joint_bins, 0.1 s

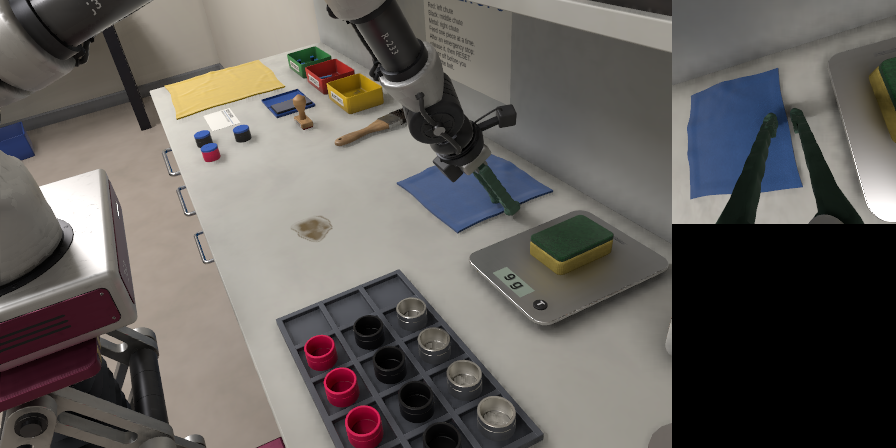R joints 15 64 16 90 11 -5 -23, 739 -16 26, 54 11 -84, 2 -99 -12, 20. Torso joints 330. Camera 264 -644 541, 23 79 -56, 91 -38 -16

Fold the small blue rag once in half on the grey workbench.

128 130 128 126 128 128 128 54 128
